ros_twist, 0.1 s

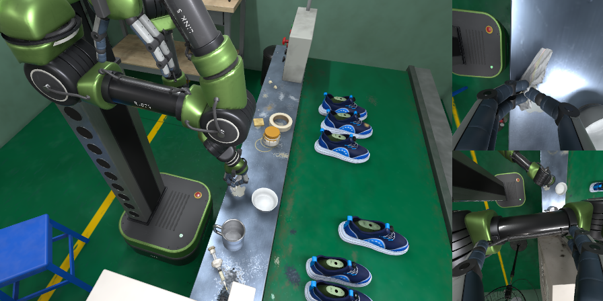R 262 -217 1399, 0 0 -100, 100 0 0, 126, tips 0 -75 146, 12 74 147, -12 74 147. L 432 -36 764, 1 0 -100, 100 0 1, 0, tips 0 5 142, 12 -7 144, -12 -6 144. Camera 573 -612 1680, -19 61 -77, 96 29 -1

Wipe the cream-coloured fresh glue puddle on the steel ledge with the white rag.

right_twist: {linear: {x: 0.000, y: 0.000, z: 0.000}, angular: {x: 0.00, y: 0.00, z: 0.00}}
right_gripper: {position: 0.126}
right_thumb: {thumb_x: 0.000, thumb_y: 0.000, thumb_z: 0.000}
right_index: {index_x: 0.000, index_y: 0.000, index_z: 0.000}
right_middle: {middle_x: 0.000, middle_y: 0.000, middle_z: 0.000}
left_twist: {linear: {x: 0.041, y: -0.065, z: 0.000}, angular: {x: 0.00, y: 0.00, z: 0.00}}
left_gripper: {position: 0.000}
left_thumb: {thumb_x: 0.000, thumb_y: 0.000, thumb_z: 0.000}
left_index: {index_x: 0.000, index_y: 0.000, index_z: 0.000}
left_middle: {middle_x: 0.000, middle_y: 0.000, middle_z: 0.000}
